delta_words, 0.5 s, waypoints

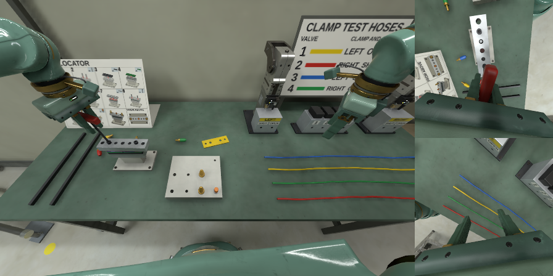R 371 300 288, 1 100 0, 65 0 76, 61. L -343 301 293, 0 100 0, -37 0 -93, 16. Base. Camera 501, 0 77 64, 100 0 0

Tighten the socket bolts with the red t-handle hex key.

R down 1 tipaway 0 L down 2 away 2 cw 12 close 16 B500500500
